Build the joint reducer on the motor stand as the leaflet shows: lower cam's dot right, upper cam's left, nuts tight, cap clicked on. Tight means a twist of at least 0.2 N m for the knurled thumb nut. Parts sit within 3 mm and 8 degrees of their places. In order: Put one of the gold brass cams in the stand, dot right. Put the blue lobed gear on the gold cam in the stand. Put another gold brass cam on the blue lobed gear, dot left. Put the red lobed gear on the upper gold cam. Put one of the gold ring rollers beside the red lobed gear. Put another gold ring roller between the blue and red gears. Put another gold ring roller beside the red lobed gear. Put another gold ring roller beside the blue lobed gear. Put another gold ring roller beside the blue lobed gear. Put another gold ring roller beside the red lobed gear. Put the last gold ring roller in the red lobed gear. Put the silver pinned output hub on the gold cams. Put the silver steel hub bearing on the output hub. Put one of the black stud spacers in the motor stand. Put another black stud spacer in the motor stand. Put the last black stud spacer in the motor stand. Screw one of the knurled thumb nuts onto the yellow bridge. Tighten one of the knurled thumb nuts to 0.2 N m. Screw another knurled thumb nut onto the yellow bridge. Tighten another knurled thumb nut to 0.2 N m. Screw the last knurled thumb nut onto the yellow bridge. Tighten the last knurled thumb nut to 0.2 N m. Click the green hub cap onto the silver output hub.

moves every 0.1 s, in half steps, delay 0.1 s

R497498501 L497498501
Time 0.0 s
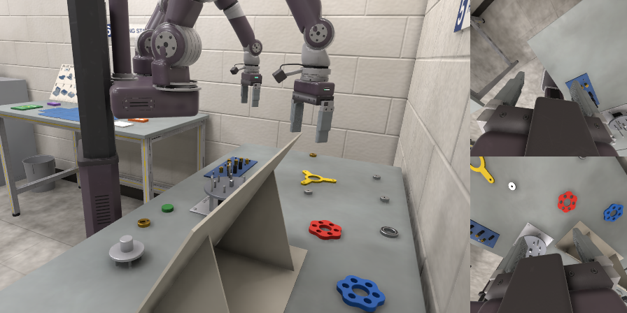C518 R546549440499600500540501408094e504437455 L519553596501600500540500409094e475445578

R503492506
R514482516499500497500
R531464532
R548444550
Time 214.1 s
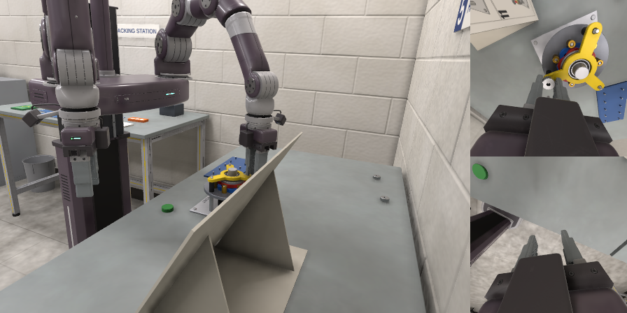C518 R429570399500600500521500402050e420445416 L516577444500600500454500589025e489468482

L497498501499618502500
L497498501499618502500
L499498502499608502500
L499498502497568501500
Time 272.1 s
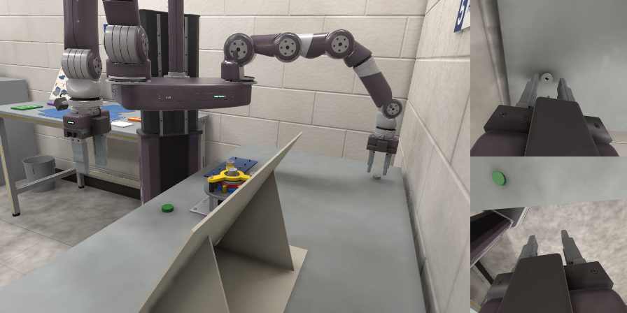C518 R419570428500600500469500405050e420445447 L632597516499600500410500544041e584491526

L500500500500478500500
L500502500500466500500
L499504497500460500500
L499506497501462498500
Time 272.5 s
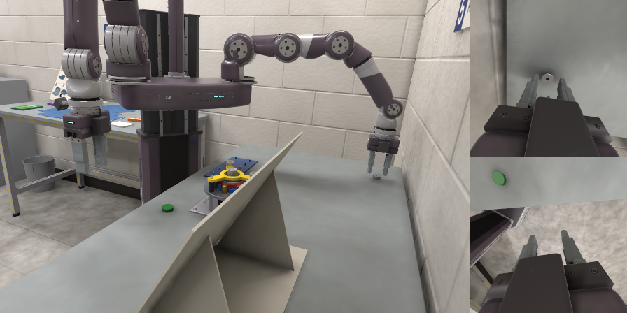C518 R419570428500600500469500405050e420445447 L632598516499600499404500529041e584491526

L501508498501468498500
L500514500500480500500
L497518501500492500460
L497514501
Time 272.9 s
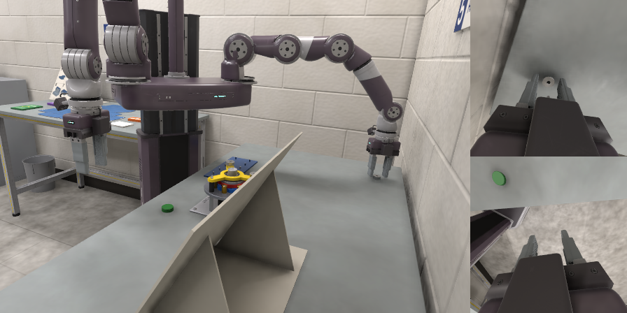C518 R419570428500600500469500405050e420445447 L632601516500600500400500506041e584495525

hold
hold
hold
hold
L496490500
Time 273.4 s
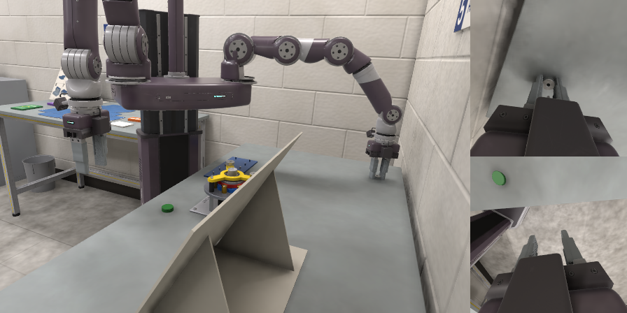C518 R419570428500600500469500405050e420445447 L632602516500600500400500505024e584496525

L492480498500498500500
L477472488500488500500
L453470478500476500500
L429466463500464500500
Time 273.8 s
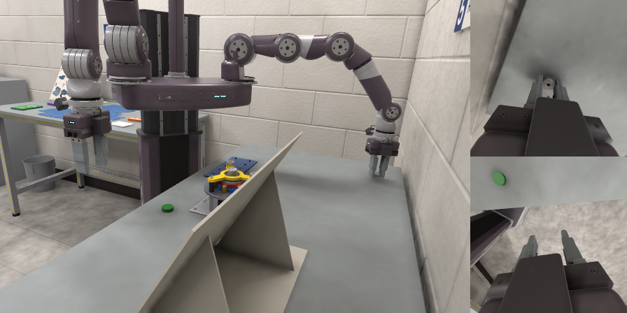C518 R419570428500600500469500405050e420445447 L629598514500600500400500499024e583487523

L409462453499452502500
L399462448499446502500
L394464448501444503500
L394466448501444503500
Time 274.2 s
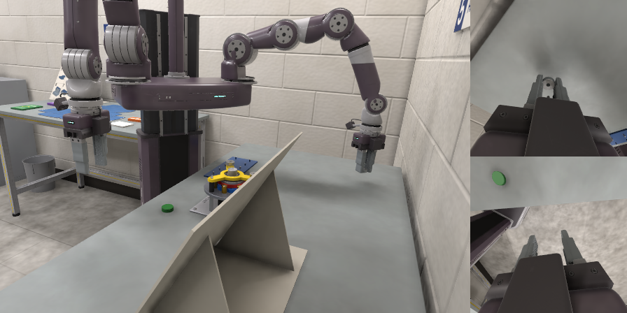C518 R419570428500600500469500405050e420445447 L609591504501600500407501463024e576471514

L395468446499444502500
L395470446498444504500
L395470446499444502500
L395472446499444502500
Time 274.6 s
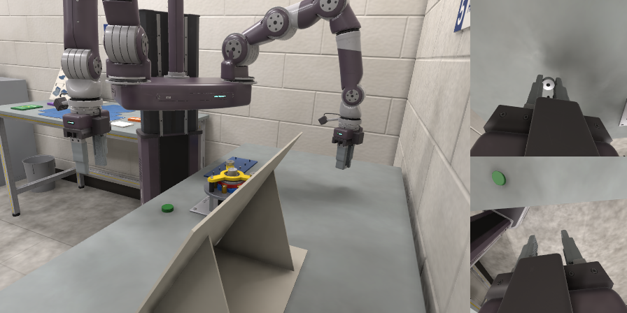C518 R419570428500600500469500405050e420445447 L587584492501600500431500427024e564460503

L395472446499444502500
L395472446501444503500
L395474446501444503500
L394476448499442502500
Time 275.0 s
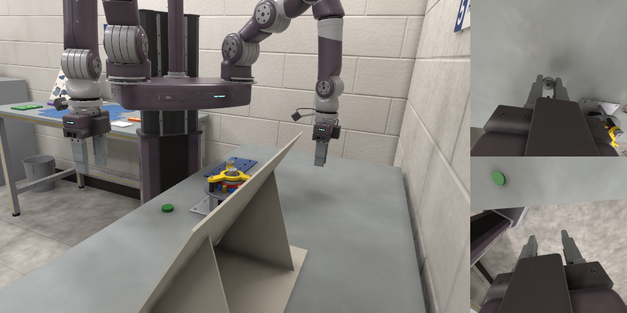C518 R419570428500600500469500405050e420445447 L564578480501600500468500405024e549453491

L393476445499442502500
L393476445499444502500
L395476446499444502500
L396478444499442502500
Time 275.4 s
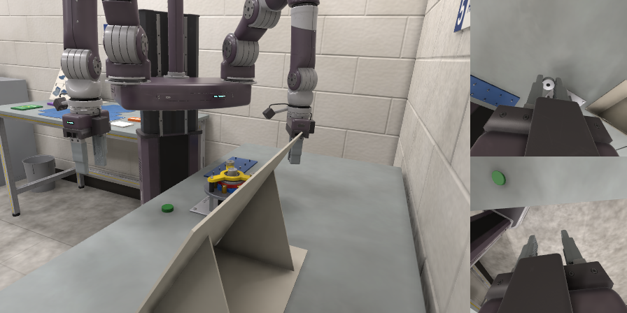C518 R419570428500600500469500405050e420445447 L540574468501600500511500401024e530448483

L394480443499442502500
L394484443499442502500
L393486445499442502500
L393488445499442502500
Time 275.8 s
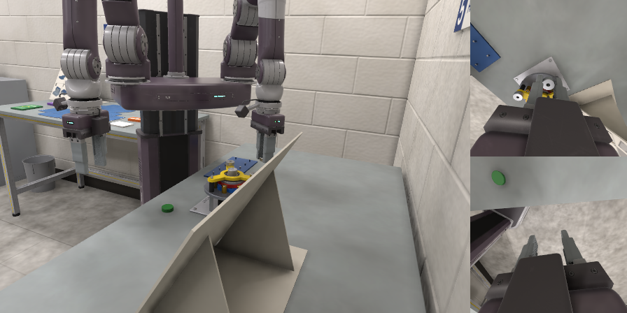C518 R419570428500600500469500405050e420445447 L517570456501600500552500415024e512447479

L396492444497444501500
L407498449497450501500
L420504459499458502500
L441510470499468502500
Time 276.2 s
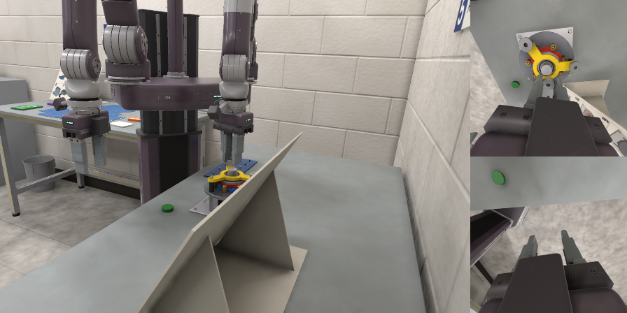C518 R419570428500600500469500405050e420445447 L498569446501600500579499439024e500449477

L461514480499478502500
L477514488499486502500
L489512494497494501500
L497508501
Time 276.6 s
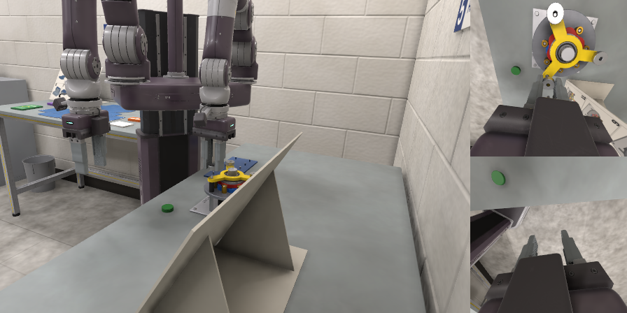C518 R419570428500600500469500405050e420445447 L488572441500600500589500455024e494454474

hold
hold
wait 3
L503498504
hold
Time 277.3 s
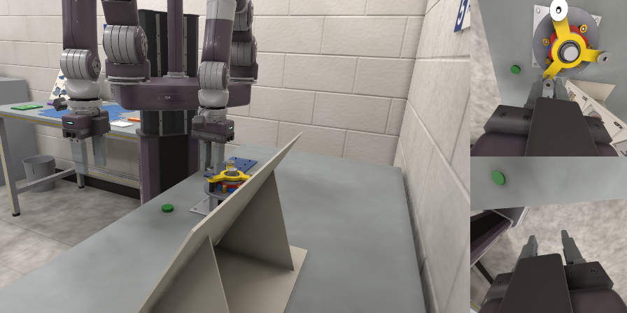C518 R419570428500600500469500405050e420445447 L488573441500600499589500455024e494454474

hold
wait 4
L501502503500490500500
L500504504500484500500
L500510504500488500500
